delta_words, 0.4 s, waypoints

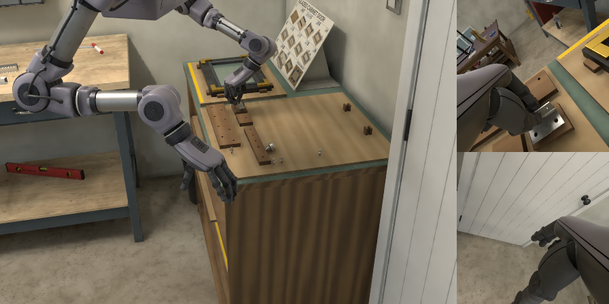R -73 670 974, -4 100 -9, 96 2 -29, 96, tips 15 -12 123, 26 105 124, 5 106 125, -16 106 122, -40 102 103. L -5 789 1714, 0 100 0, 98 0 17, 0, tips 15 -40 124, 21 -52 126, 5 -51 125, -12 -42 56, -28 -40 51. Base. Camera 843, -2 51 86, 100 4 0

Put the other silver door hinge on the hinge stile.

R right 0t500500500i500500500 L right 1 up 38 away 1 tipaway 0t502482492i499511496m500509495r500500501l500500501 B500500500
